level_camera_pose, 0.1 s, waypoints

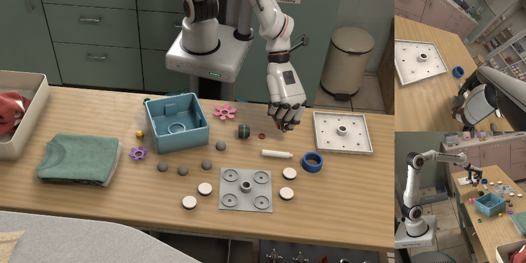R 273 1019 1044, -14 99 0, 39 5 -92, 21, tips 21 38 176, 21 97 178, 9 64 89, -15 61 80, -31 59 72. Camera 1087, 1 72 70, 100 -1 0
R568755511486599500539505408021t500500500i500500500m500500500r500500500l500500500

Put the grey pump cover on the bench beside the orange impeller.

R574763511508600506553501415007t501512497i502488497l501500500
